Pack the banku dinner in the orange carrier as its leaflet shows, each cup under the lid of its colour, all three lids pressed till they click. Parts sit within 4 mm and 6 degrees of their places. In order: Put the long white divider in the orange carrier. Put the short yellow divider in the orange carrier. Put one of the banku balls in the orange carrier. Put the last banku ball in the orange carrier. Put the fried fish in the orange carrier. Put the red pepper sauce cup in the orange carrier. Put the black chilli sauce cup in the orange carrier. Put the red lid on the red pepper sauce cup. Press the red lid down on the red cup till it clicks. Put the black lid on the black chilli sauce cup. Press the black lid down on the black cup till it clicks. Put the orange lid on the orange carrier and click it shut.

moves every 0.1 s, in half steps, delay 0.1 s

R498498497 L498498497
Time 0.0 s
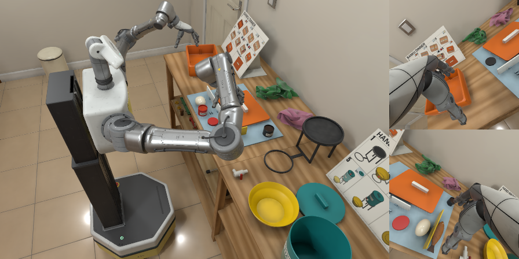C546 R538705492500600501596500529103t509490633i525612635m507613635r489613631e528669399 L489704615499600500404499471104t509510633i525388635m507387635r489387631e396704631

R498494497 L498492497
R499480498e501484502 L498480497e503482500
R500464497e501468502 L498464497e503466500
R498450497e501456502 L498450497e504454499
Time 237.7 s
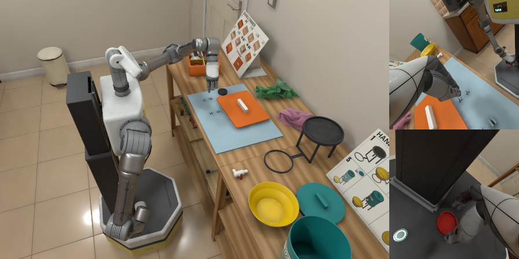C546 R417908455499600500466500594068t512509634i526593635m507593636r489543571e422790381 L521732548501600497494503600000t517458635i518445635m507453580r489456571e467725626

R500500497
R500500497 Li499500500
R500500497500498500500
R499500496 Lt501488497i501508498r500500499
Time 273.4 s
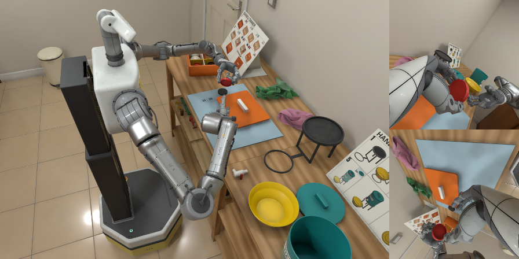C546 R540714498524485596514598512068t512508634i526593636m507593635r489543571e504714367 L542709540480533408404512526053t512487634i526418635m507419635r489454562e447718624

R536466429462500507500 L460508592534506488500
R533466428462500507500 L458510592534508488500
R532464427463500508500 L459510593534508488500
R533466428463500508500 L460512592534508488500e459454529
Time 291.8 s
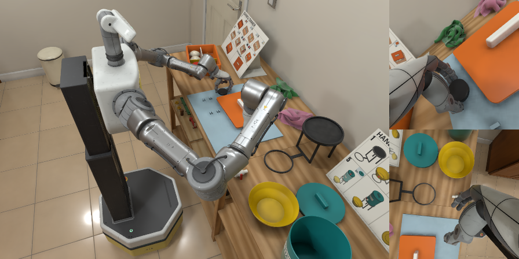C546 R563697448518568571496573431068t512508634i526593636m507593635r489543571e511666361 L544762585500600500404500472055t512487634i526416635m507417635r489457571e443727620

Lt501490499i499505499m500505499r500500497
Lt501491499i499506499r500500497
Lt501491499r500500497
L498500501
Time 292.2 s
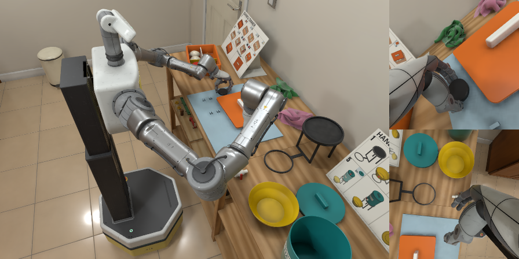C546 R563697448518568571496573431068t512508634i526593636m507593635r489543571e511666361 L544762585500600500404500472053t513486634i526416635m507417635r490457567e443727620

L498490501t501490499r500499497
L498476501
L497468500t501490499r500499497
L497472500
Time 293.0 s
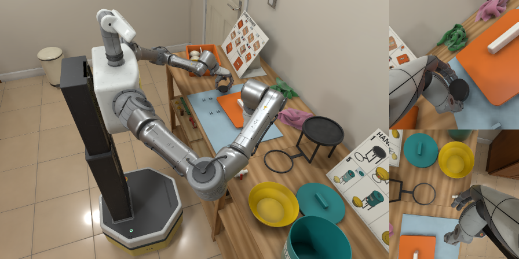C546 R563697448518568571496573431068t512508634i526593636m507593635r489543571e511666361 L545756585500600500404500472053t513486634i526417635m507417635r489455561e444725621

hold
hold
L497498502
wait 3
L497480502
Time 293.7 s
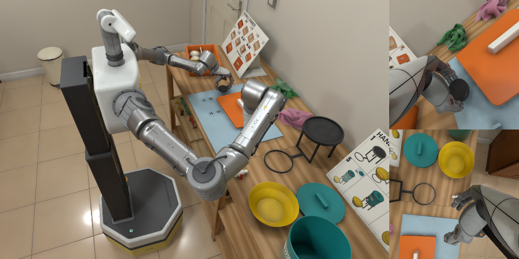C546 R563697448518568571496573431068t512508634i526593636m507593635r489543571e511666361 L544756585500600500404500472053t513486634i526416635m507417635r488454560e444725621

L498458504
L498434504
L497420505500498500500
L491420525502492499500e514456522
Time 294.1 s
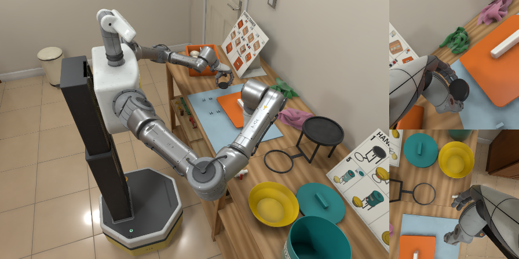C546 R563697448518568571496573431068t512508634i526593636m507593635r489543571e511666361 L544748586500600500404500472052t513486634i526416635m507417635r488454560e446721623

L486430547502488499500e500456526
L478454573502482499500e477468526
L469480590500474497500e457480523
L465496598500472497500
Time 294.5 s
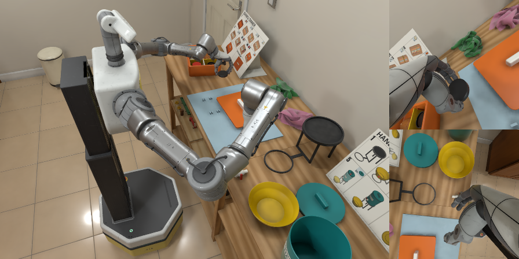C546 R563697448518568571496573432068t512508634i526593636m507593635r489543571e511666361 L542734595501600501407501463052t513486634i526416635m507417635r488454560e445713628

L465500601502472499500
L468502602503472498500
L468502602503470498500
L466500603503472498500
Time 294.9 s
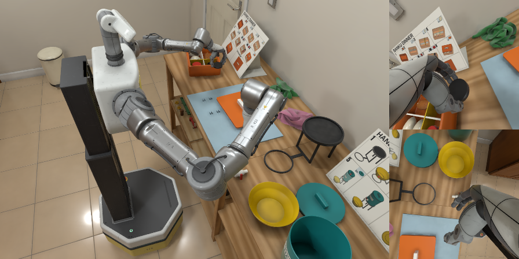C546 R563697448518568571496573432068t512508634i526593636m507593635r489543571e511666361 L535734617503600501417503444052t513486634i526416635m507417635r488454560e433711633

L468500602503472498500t500491499
L472500588503476498500
L480500569504480499500t500490499e485490507
L488500543504486499500
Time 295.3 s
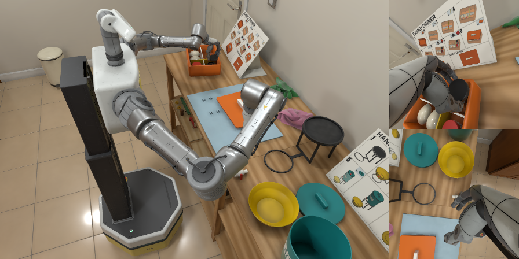C546 R563696448518568571496573432068t512508634i526593636m507593635r489543571e511666361 L529734638504600503430505429053t513486634i526417635m507418635r488454560e424708635

L492500522503492500500
L495498507
hold
L499498498
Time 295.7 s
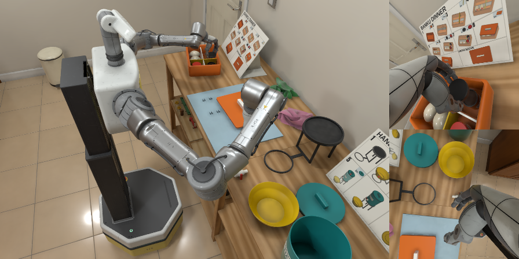C546 R563697448518568571496573431068t512508634i526593636m507593635r489543571e511666361 L528735645504600505435506424052t513486634i526417635m507418635r488454560e423707636

hold
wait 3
L498498497
Lt500490499
L499498498t500490499
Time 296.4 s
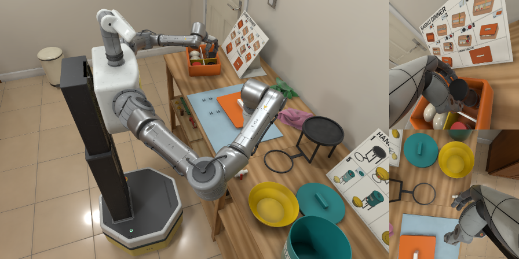C546 R563697448518568571496573431068t512508634i526593636m507593635r489543571e511666361 L528734645504600505435506424052t513486634i526417635m507418635r488454560e423707636

Lt500490499
Lt500490499
L499506498t500490499
L500518497t500490499
L500530497t500490499
L499534498t500490499
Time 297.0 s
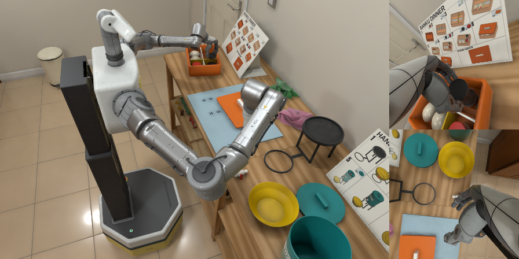C546 R563697448518568571496573431068t512508634i526593636m507593635r489543571e511666361 L528736644503600505435506424052t513486634i526416635m507418635r488454560e423708636

L497532500t500491499
L497532500500500497500t500491499
L497530500t500490499
L496526498500500500500t500490499
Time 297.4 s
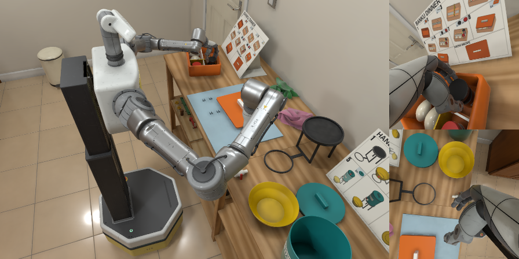C546 R563697448518568571496573431068t512508634i526593636m507593635r489543571e511666361 L528744644504600505435506424053t513486634i526417635m507418635r488454560e422712634

L499516498t500490499
L499506498t500490499
Lt500490499
Lt500490499
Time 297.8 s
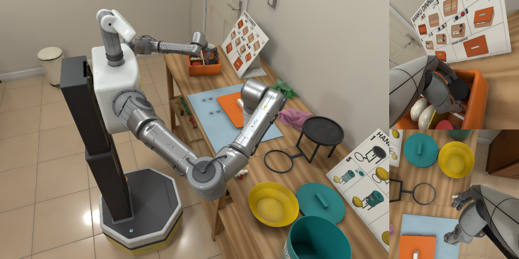C546 R563697448518568571496573431068t512508634i526593636m507593635r489543571e511666361 L528748644504600505435506424052t513486634i526417635m507418635r488454560e421714633

Lt500490499
L497498500t500491499
L497500500t500491499
Lt500490499
L497500500t500490500i500505500
L496502498t500490500
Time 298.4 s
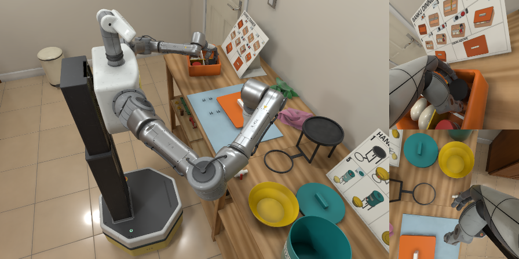C546 R563697448518568571496573431068t512508634i526593636m507593635r489543571e511666361 L528748644504600505435506424052t513486634i526417635m507418635r488454560e421714633

L496502498t500490499m499504499
L497502500t500490499
L498504501
L500504500t500491499
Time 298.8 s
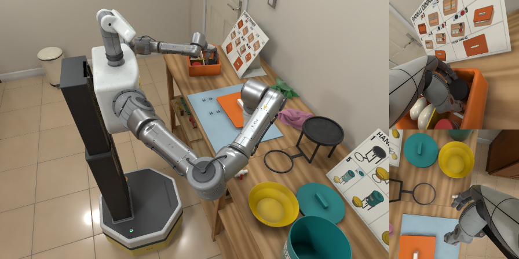C546 R563697448518568571496573431068t512508634i526593636m507593635r489543571e511666361 L528749644504600505435506424052t513486634i526416636m506417635r488454560e421715633

L499504498
Lt500491499
L497500500t500491499
Lt500491499
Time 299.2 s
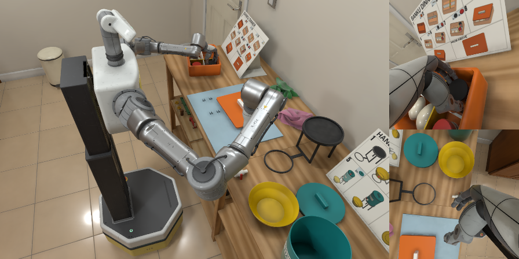C546 R563697448518568571496573431068t512508634i526593636m507593635r489543571e511666361 L528750644504600505435506424052t513486634i526416636m506418635r488454560e421715633

Lt500491499
Lt500491499
Lt499507500i500497500m500498500
Lt499508499m500497500
Lt499508499i500496500m500497500
Lt500502500i500499500m500499500
Lt501496500i500501500m500501500
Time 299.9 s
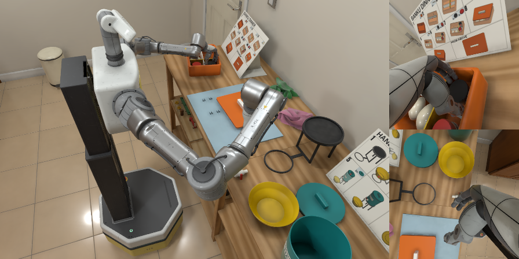C546 R563697448518568571496573431068t512508634i526593636m507593635r489543571e511666361 L528750644504600505435506424062t512492633i526414636m506415635r488454560e421715633

Lt501495500i500502500
hold
Li499500500
hold
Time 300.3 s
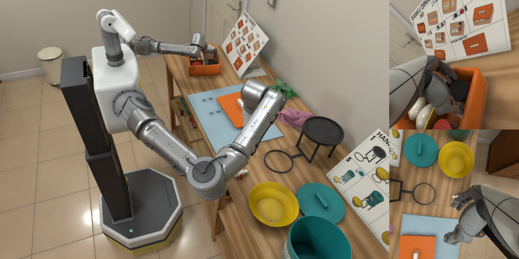C546 R563697448518568571496573431068t512508634i526593636m507593635r489543571e511666361 L528750644504600505435506424056t512488633i525415636m506416635r488454560e421715633

hold
L497494500
L499488498
L499484498497500502500
L499484498495500504500
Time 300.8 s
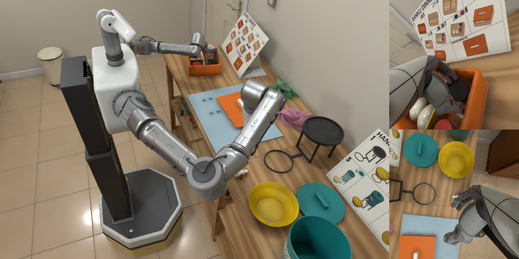C546 R563697448518568571496573431068t512508634i526593636m507593635r489543571e511666361 L528749644504600505435506424056t512488633i525415636m506416635r488454560e421715633

L499488498495500504500
hold
hold
hold
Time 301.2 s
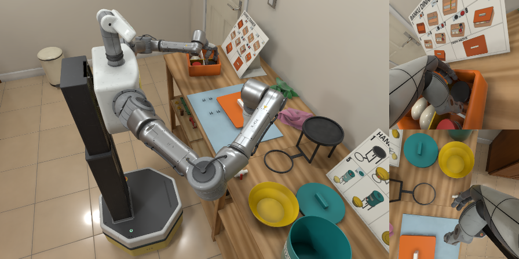C546 R563697448518568571496573431068t512508634i526593636m507593635r489543571e511666361 L528747644502600502435503424056t512488633i525415636m506416635r488454560e422713633

hold
L501498502498500501500t500497501i501502500m501501500r501503511
L505498503495500504500t501494501i501505500m501505500
Lt501491501i500509500m500508501
Lt502490500i500510499m500510500
L497498500500500500500t502490500i500506500
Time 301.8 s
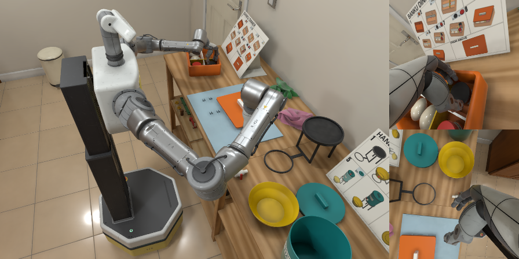C546 R563697448518568571496573431068t512508634i526593636m507593635r489543571e511666361 L529747644500600500435500424045t513482634i526420636m507421635r489457571e424713633

Lt502489500i500505500m500505500
Lt501497500i500505500m500504500
Lt501497500
L500498500t500498499m500502499
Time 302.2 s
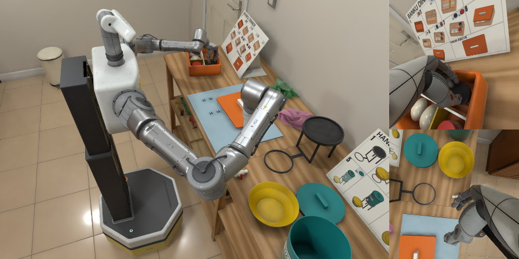C546 R563696448518568571496573431068t512508634i526593636m507593635r489543571e511666361 L528747645500600500435500424025t515470634i526429636m507429635r489457571e424713634

Lt501489497i499505499m500505498r500500498
Lt500499500i500501500m500501500r500500501
Lt500497500i500502500m500501500r499500500
L497500500t499505501i500498500m500498501r500500501
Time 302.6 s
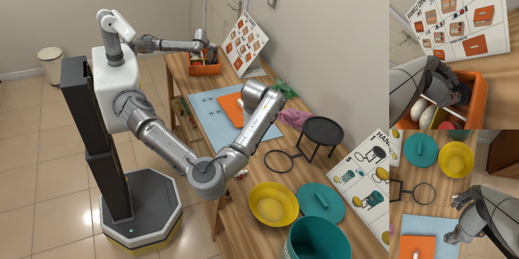C546 R563697448518568571496573431068t512508634i526593636m507593635r489543571e511666361 L529747645500600500435500424015t516464633i525433635m507433634r489457570e424713633

L497504500t500502501i500498500
L497510500
L497512500
L497512500
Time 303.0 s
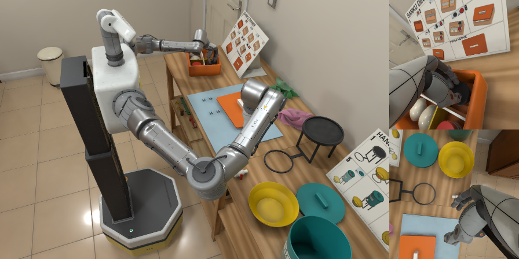C546 R563697448518568571496573431068t512508634i526593636m507593635r489543571e511666361 L529748645500600500435500424021t515468634i525431635m507431635r489457571e424713633

L497516500
hold
L498516501
hold
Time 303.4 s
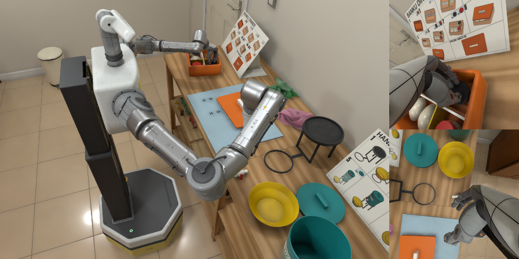C546 R563697448518568571496573432068t512508634i526593636m507593635r489543571e511666361 L529749644500600500435500424020t516467634i526431635m507431635r489457571e424714633

hold
L498492501t499504501i500497501m500497501
L497480500t499507501i500494501m500494501
L497458500t499506500i500496500m500495500
L496440498t500502500
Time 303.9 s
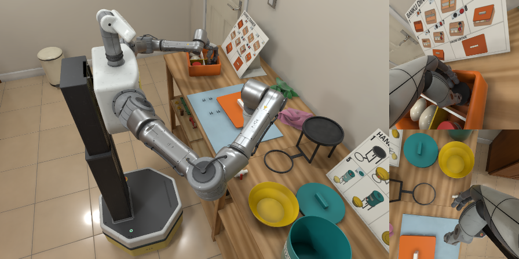C546 R564697448517568571496573431068t512508634i526593636m507593635r489543571e511666361 L529747645499600500435499424026t515471635i526428636m507428636r489457571e424713633

L496444498m500500499
L497460500t500499500
L500480500
hold
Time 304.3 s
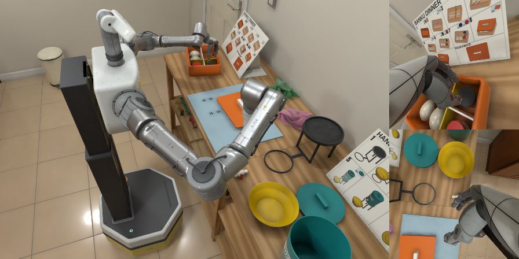C546 R563696448518568571496573431068t512508634i526593636m507593635r489543571e511666361 L528737644500600500435500424030t515473635i526426635m507426635r489457571e425709635

hold
hold
L501498489500502500500t500501500i500499500m500498501
L506498478t499504499i500496500m500496500
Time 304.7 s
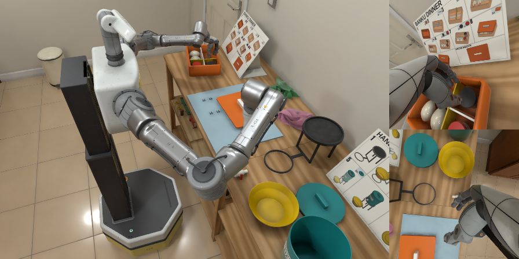C546 R563697448518568571496573431068t512508634i526593636m507593635r489543571e511666361 L529736645500600500435500424030t515473635i526426635m507426635r489457571e426708635

L513498465500504500500
L519498450500508500500t500502500m500498500
L528498429500510500500
L536498410500512500500e554514481
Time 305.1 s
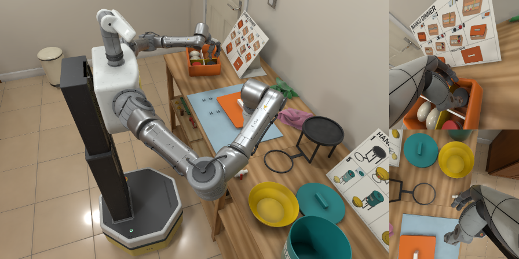C546 R563697448518568571496573431068t512508634i526593636m507593635r489543571e511666361 L532736637500600500432500427038t514476634i526422635m507423635r489457571e429710634

L539498404500514500500e560512479
L539498404500514500500
L542498404498514501500
L542496404498514501500
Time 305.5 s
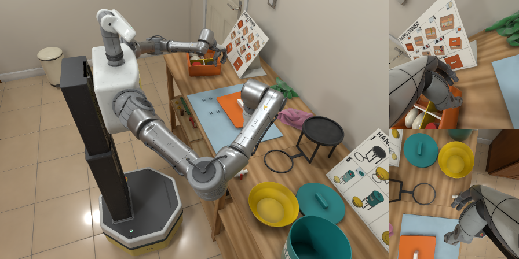C546 R563697448518568571496573431068t512508634i526593636m507593635r489543571e511666361 L540736618499600500425500433037t514476634i526422635m507422635r489457571e441713629

L540496405500514500500
L537496405499514498500
L534496404499514498500e562506462
L536496406499514498500e563502461
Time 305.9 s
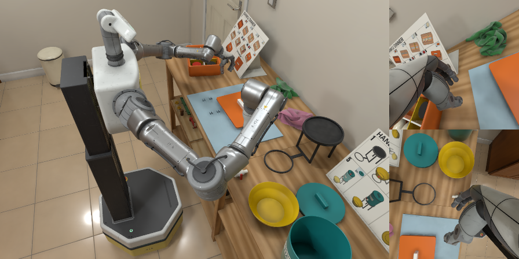C546 R563697448518568571496573431068t512508634i526593636m507593635r489543571e511666361 L549736597499600500419499441037t514476634i526422635m507422635r489457571e455716621

L537498408500514500500e562504456
L538500409498514501500e561504452
L538500409498512501500e559500449
L537500405499514498500
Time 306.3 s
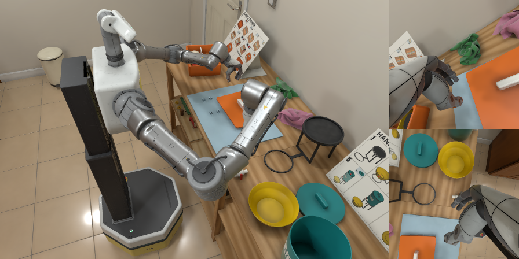C546 R563697448518568571496573431068t512508634i526593636m507593635r489543571e511666361 L558736576499600500413499450037t514476634i526422635m507422635r489457571e468717612

L537498405499514498500
L537500408499514498500
L533520418499512498500
L525540437499508498500
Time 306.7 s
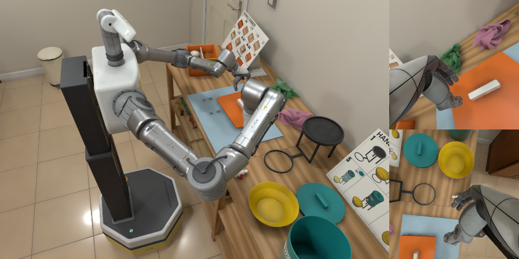C546 R563697448518568571496573431068t512508634i526593636m507593635r489543571e511665361 L566736555498600500409499459037t514476634i526422635m507422635r489457571e481717600

L511542466499504498500
L500534490e498510494
L497518502
hold
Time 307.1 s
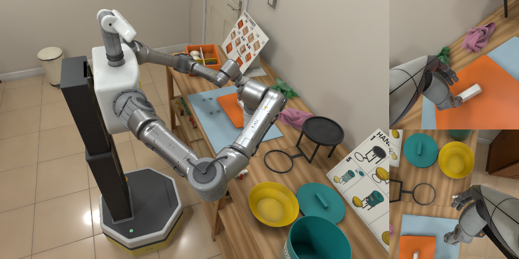C546 R564697448518568571496573432068t512508634i526593636m507593635r489543571e511665361 L570744546499600500407499463037t514476634i526422635m507422635r489457571e483720594

hold
hold
L497498500500502500500
L496502501
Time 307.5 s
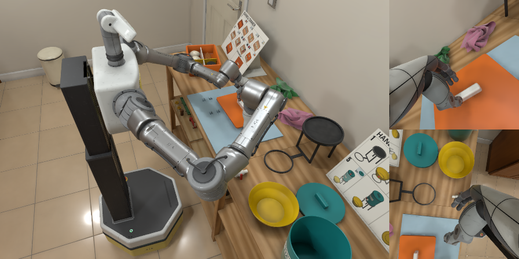C546 R563697448518568571496573432068t512508634i526593636m507593635r489543571e511666361 L570745546499600500407499463037t514476634i526422635m507422635r489457571e483720594

L496516501
L496530501
L497536500
L496538498
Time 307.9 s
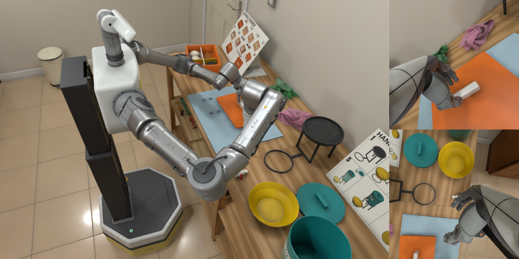C546 R563697448518568571496573432068t512508634i526593636m507593635r489543571e511666361 L570749546499600500407499463037t514476634i526422635m507422635r489457571e482722594

L496534498
L496526501
L497514502
hold
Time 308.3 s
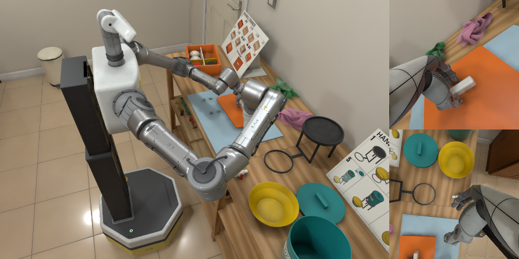C546 R563697448518568571496573432068t512508634i526593636m507593635r489543571e511666361 L570756546499600500407499464037t514476634i526422635m507422635r489457571e479725593

L498498501
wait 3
L497498502
hold
L498498504
hold
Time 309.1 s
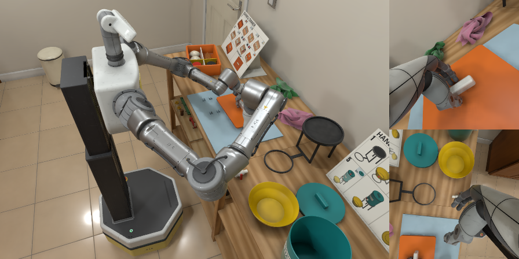C546 R563697448518568571496573432068t512508634i526593636m507593635r489543571e511666361 L570757546499600500407499463037t514476634i526422635m507422635r489457571e479725593

L497498502
hold
Lt501496500i500503500m500503500
Lt501494500i500505500m500505500
Li500505500m500505500
Lt501495500i500505500m500505500
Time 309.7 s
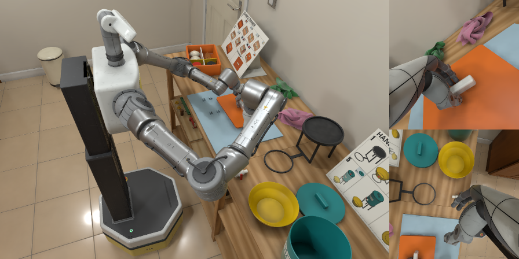C546 R563697448518568571496573432068t512508634i526593636m507593635r489543571e511666361 L570757546499600500407499463031t515473634i526425635m507425635r489457571e479725593

Lt501496500i500505500m500505500
Lt501496500i500505500m500505500
Lt500501500i500505500m500505500
Li500505500m500505500
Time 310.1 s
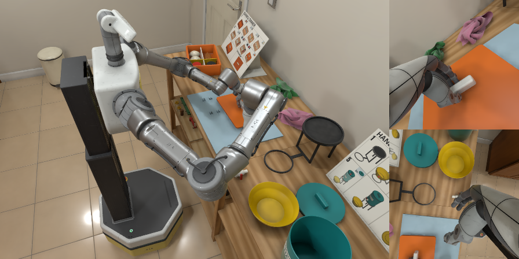C546 R563697448518568571496573432068t512508634i526593636m507593635r489543571e511666361 L569757546499600500407499463020t515468634i526431635m507432635r489457571e479725593

Li500505500m500505500
Lt501494499i500502499m500502499
Lt501485496i499505498m500504497r500500497
Lt502477493i498508497m499508496
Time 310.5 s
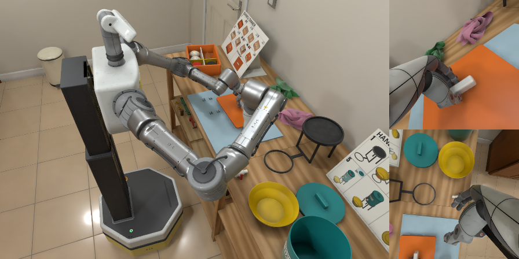C546 R563697448518568571496573432068t512508634i526593636m507593635r489543571e511666361 L570757546499600500407499463018t515470634i526436636m507436636r489457571e479725593

Lt502478493i498510497m499509496r500500497
Lt502478493i498511496m499510495r500500497
Lt502479493r500500497
Lt502479493r500500497
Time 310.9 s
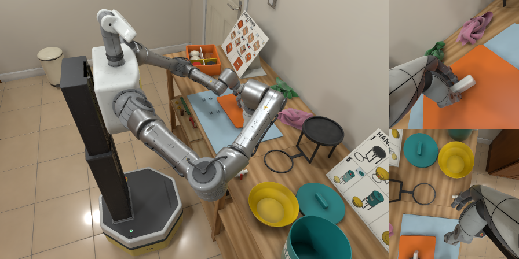C546 R563697448518568571496573432068t512508634i526593636m507593635r489543571e511666361 L570757546499600500407499464015t516467634i525436635m506436635r489457567e479725593

L498492501t502479493m500510496r500499497
L498482501t501478493r500499497
L497474500t501478493r500499497
L497472500t501478493
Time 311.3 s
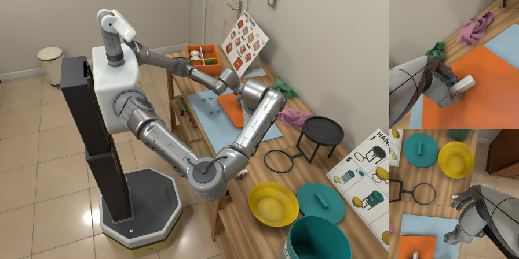C546 R563697448518568571496573432068t512508634i526593636m507593635r489543571e511666361 L570756546499600500407499463015t516467634i525436635m507436635r489456563e479725593

L497476500t501478493r500499498
L498486501t501479493
L498494501t501479493r499498499
Lt501479493
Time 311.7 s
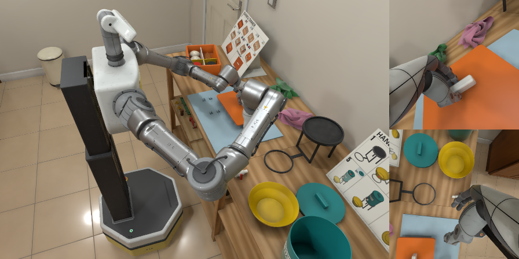C546 R563697448518568571496573432068t512508634i526593636m507593635r489543571e511665361 L570752546499600500407499463015t516467634i525436635m507436635r489455560e481723593

Lt501479493
L496486501t501479493
L496468501t501479493
L497446502t501479493e515474506
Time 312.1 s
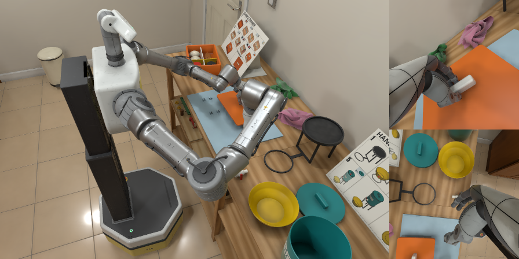C546 R563697448518568571496573432068t512508634i526593636m507593635r489543571e511665361 L570751546499600500407499463015t516467634i525436635m507436635r488453560e481723593

L498428504t501479493e522464508
L493420513t500479493e517462515
L482424532500502500500t500479493
L471440553500504500500t500478493
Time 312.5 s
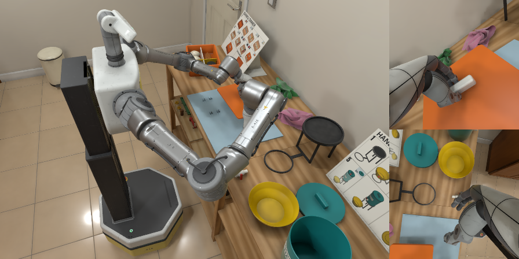C546 R563697448517568571496573432068t512508634i526593636m507593635r489543571e511666361 L569738547499600500407499463015t516467634i525436635m507436635r488453560e484717595

L463464572500506500500t500478493
L458484586500506500500t500479493
L459494590500506500500t500479493
L459498590t500479493e435492563
